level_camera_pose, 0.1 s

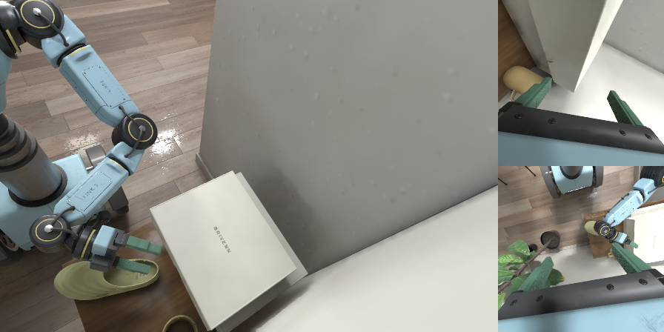R -386 362 159, 0 100 0, 84 0 55, 110. L -84 712 153, 96 24 -16, 26 -95 18, 105. Camera 1531, 18 84 51, 98 -20 0
R403590290500600500584500555110 L479678288596524484526405518105

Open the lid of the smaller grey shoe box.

L480680288596523484526405517104
